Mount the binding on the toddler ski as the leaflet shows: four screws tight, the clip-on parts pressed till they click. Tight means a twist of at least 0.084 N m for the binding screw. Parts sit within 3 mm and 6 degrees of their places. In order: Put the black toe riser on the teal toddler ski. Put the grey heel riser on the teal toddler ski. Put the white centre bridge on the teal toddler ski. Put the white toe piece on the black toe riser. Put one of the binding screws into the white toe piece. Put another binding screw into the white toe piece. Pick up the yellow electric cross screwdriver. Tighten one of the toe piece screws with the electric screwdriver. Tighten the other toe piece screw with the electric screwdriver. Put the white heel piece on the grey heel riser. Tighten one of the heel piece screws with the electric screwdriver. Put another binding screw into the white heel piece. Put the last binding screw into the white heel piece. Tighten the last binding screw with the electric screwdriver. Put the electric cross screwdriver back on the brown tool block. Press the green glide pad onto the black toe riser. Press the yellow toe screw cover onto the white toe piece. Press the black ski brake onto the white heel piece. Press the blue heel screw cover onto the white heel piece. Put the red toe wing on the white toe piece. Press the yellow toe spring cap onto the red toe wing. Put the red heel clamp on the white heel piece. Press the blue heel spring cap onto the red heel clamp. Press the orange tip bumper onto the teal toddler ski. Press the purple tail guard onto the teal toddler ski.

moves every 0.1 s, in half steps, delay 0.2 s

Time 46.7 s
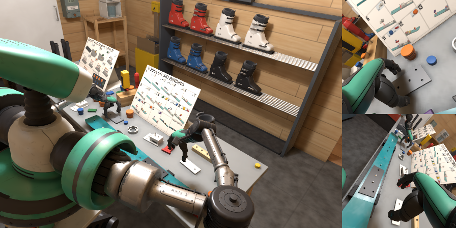C534 R520666431498600502446497584067t515506625i523588625m507588626r490540566l478539560e540613328 L427694545502600501432502427068t515494625i523411626m506411625r490460566l479461560e357655461

R518490498499538498500
R518492498497538499500
R518492498498538501500
R518492498500538500500
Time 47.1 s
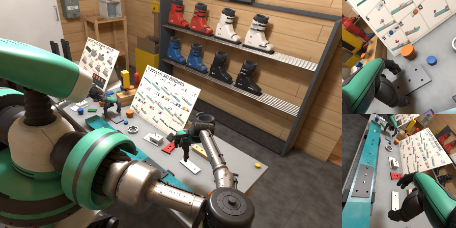C534 R524664431499600502471498596067t515506625i523588625m507588626r490540566l478539560e539610324 L427694545502600501432502427068t515494625i523411626m506411625r490460566l479461560e357655461

R518492498500538500500
R518492498498538501500
R519492497498538501500
R518492498500538500500
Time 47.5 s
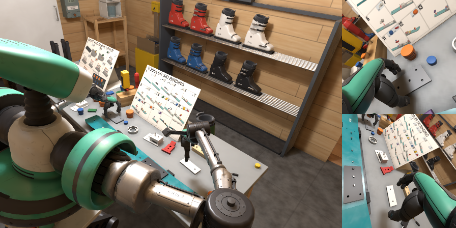C534 R528663430500600501499499600067t515506625i523588625m507588626r490540566l478539560e538608322 L427694545502600501432502427068t515494625i523411626m506411625r490460566l479461560e357655461

R518492498500538500500
R518492498498536501500
R516492499498534501500
R513494499500528500500
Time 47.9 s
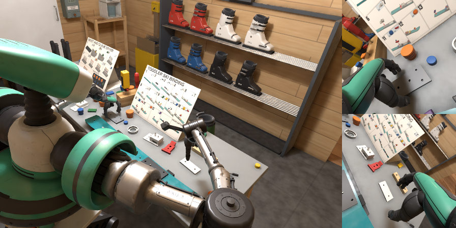C534 R532661430500600501526499596067t515506625i523588625m507588626r490540566l478539560e538608322 L427694545502600501432502427068t515494625i523411626m506411625r490460566l479461560e357655461

R509496499500520500500
R504498500499512498500
R503498501
R500498500500500500500
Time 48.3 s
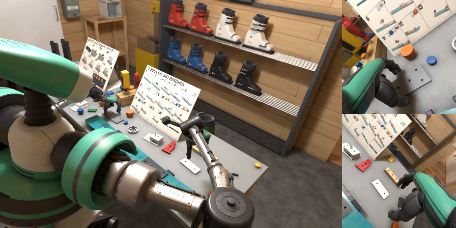C534 R535660430499600500546500589067t515506625i523588625m507588626r490540566l478539560e538609323 L427694545502600501432502427068t515494625i523411626m506411625r490460566l479461560e357655461

hold
hold
L499500503
L500500504
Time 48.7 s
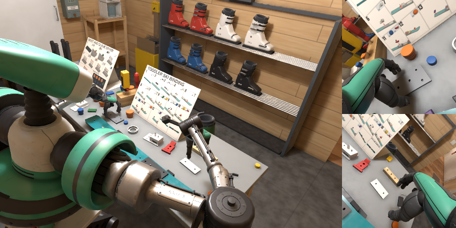C534 R535660430500600500547500588067t515506625i523588625m507588626r490540566l478539560e538609323 L427694545502600501432502427068t515494625i523411626m506411625r490460566l479461560e357655461

L502504503
L501508502503500501500
L500512500
L499512498500500500500
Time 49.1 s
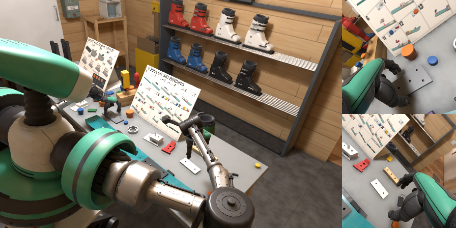C534 R535660430500600500547500588067t515506625i523588625m507588626r490540566l478539560e538609323 L427695545502600501432502427068t515494625i523411626m506411625r490460566l479461560e358655462

L499510498
R500500500 L500508500
L500506500
L500504500
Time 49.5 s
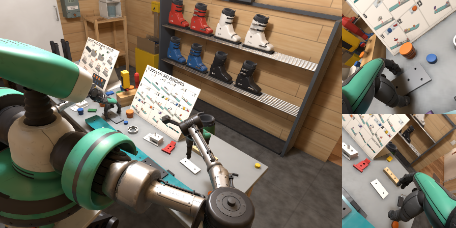C534 R535660430500600500547500588067t515506625i523588625m507588626r490540566l478539560e538609323 L427697545502600501432502427068t515494625i523411626m506411625r490460566l479461560e358656461

L500504500
L500506500
hold
L500500500
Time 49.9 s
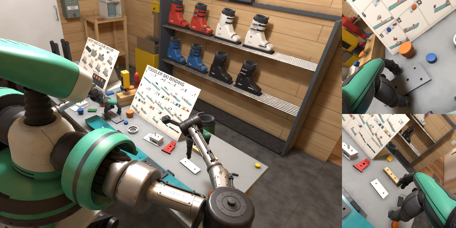C534 R535660430500600500547500588067t515506625i523588625m507588626r490540566l478539560e538609323 L427698545502600501432503427069t515495625i523411626m506411625r490460566l479461560e358656461

hold
Lt500500499
hold
hold
hold
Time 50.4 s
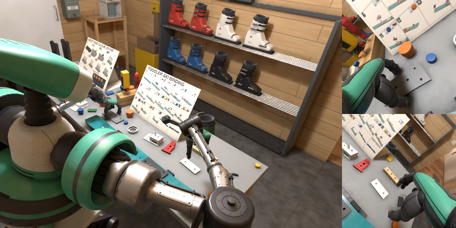C534 R535660430500600500547500588067t515506625i523588625m507588626r490540566l478539560e538609323 L427698545502600501432502427069t515495624i523411626m506411625r490460566l479461560e359656461

hold
L499500498t500500501
L499502498
L500504500
Lt500495500i500504500m500505500
Lt500496500
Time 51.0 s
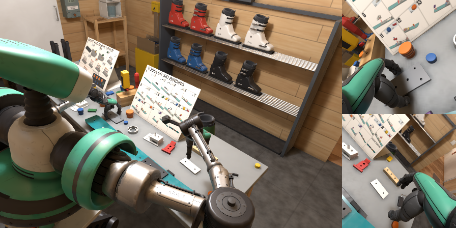C534 R535660430500600500547500588067t515506625i523588625m507588626r490540566l478539560e538609323 L427698545502600502432503427068t515494625i523411626m506411625r490460566l479461560e358656461

Li500504500m500505500
Lt500495500i500504500m500505500
Li500505500m500505500
Li500505500m500505500
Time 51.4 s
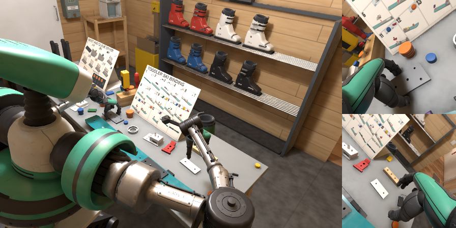C534 R535660430500600500547500588067t515506625i523588625m507588626r490540566l478539560e538609323 L427698545502600501432502427063t515494624i523415626m506417625r490460566l479461560e359656461

Lt500495500i500505500m500505500
Li500505500m500505500
Lt500495500i500505500m500505500
Lt500499500i500505500m500499500
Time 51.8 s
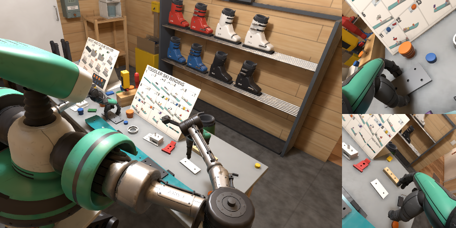C534 R535660430500600500547500588067t515506625i523588625m507588626r490540566l478539560e538609323 L427698545502600501432502427055t515493624i523422626m506423625r490460566l479461560e359656461

Lt500497500i500501500m500501500
Lt500493500i500502499m500503499r500500498l500500498
Lt501490500m500504499r500500497l501500497
Li500503499r500500497
Lr500500497l501499497
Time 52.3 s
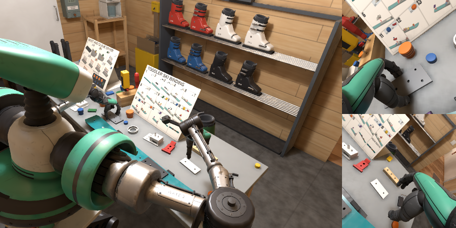C534 R535660430500600500547500588067t515506625i523588625m507588626r490540566l478539560e538609323 L427698545502600501432502427054t515493624i523424625m506424625r490460566l479461560e359656461

Li500503500r500500497
Lr500500497l500500498
Lr500500497l500500498
hold
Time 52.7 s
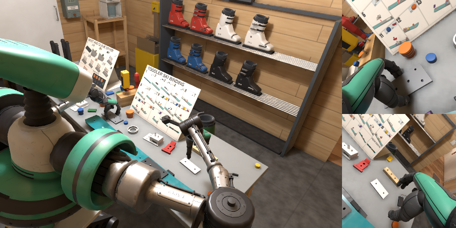C534 R535660430500600500547500588067t515506625i523588625m507588626r490540566l478539560e538609323 L427698545502600501432502427053t515493624i524425625m507425625r490460562l479460556e359656461

L500498500500500500500
L500494500r500499499l500499498
L500488500502500499500
L498482501
L500484500m500504500r500499499
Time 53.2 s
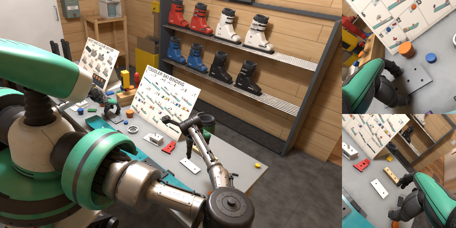C534 R535660430500600500547500588067t515506625i523588625m507588626r490540566l478539560e538609323 L427698545502600501432502427052t515492624i524425625m507425625r490460559l479460553e359656461

L500490500
hold
hold
hold
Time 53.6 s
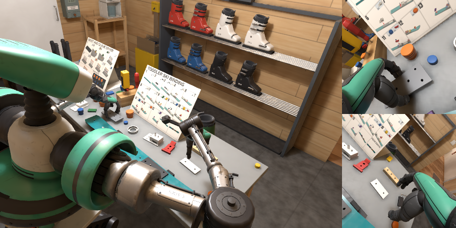C534 R535660430500600500547500588067t515506625i523588625m507588626r490540566l478539560e538609323 L427695545502600502432503427052t515492624i524424625m507425626r490459558l478459552e358656461

L500482500
L502464499
L502442496500506500500
L504432491500512500500
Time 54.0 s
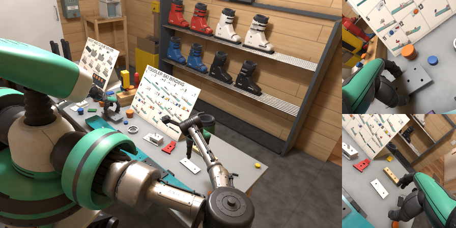C534 R535660430500600500547500588067t515506625i523588625m507588626r490540566l478539560e538609323 L427693546502600502432503427052t515492624i524424625m507425626r490459558l478459552e358655462

L505442485500520500500
L506464480500528500500
L507484477500532500500
L507494477500532500500
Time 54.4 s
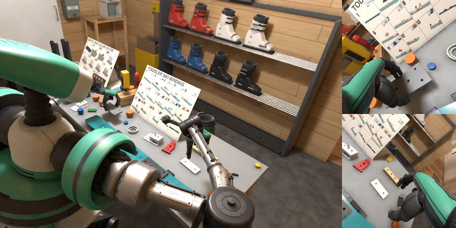C534 R535660430500600500547500588067t515506625i523588625m507588626r490540566l478539560e538609323 L428682543502600502425503434052t515492624i524424625m507425626r490459558l478459552e357652464

L508498476498532501500
L508498476498532501500
L509498477499532498500
L508500476499532498500
